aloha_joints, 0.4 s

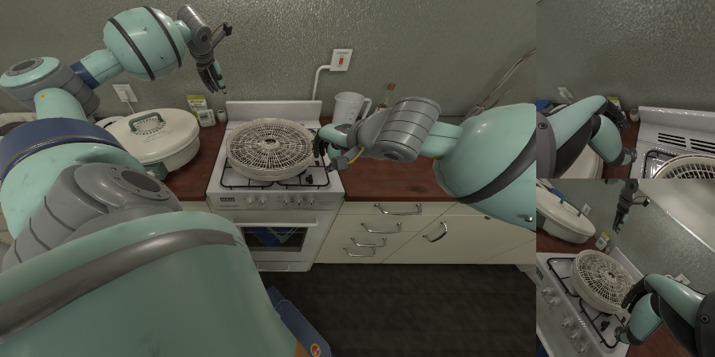R joints 94 6 -88 106 -124 57 -135, 446 209 1078, 19 15 -97, 42 88 22, 33, tips 15 23 124, 21 71 125, 4 71 126, -12 72 121. L joints 36 96 -23 95 62 -82 89, 465 674 1133, 30 -8 -95, -16 -99 3, 33, tips 15 -23 124, 21 -71 125, 4 -71 125, -12 -72 121. Torso joints 426. Camera 106 58 1372, 48 50 -72, 71 -70 -1
[0.629, 1.670, -0.401, 1.658, 1.088, -1.428, 1.545, 0.35, 0.015, -0.023, 0.124, 0.021, -0.071, 0.125, 0.004, -0.071, 0.125, -0.012, -0.072, 0.121, 1.638, 0.105, -1.533, 1.848, -2.173, 0.988, -2.349, 0.34, 0.015, 0.023, 0.124, 0.021, 0.071, 0.125, 0.004, 0.071, 0.126, -0.012, 0.072, 0.121, 0.426]

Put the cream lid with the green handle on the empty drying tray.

[0.777, 1.986, -0.782, 1.796, 1.179, -1.261, 1.665, 0.35, 0.015, -0.022, 0.124, 0.021, -0.071, 0.125, 0.004, -0.071, 0.125, -0.012, -0.072, 0.121, 1.663, 0.218, -1.513, 1.930, -2.109, 0.987, -2.391, 0.34, 0.015, 0.024, 0.124, 0.021, 0.071, 0.125, 0.004, 0.071, 0.126, -0.012, 0.071, 0.121, 0.426]
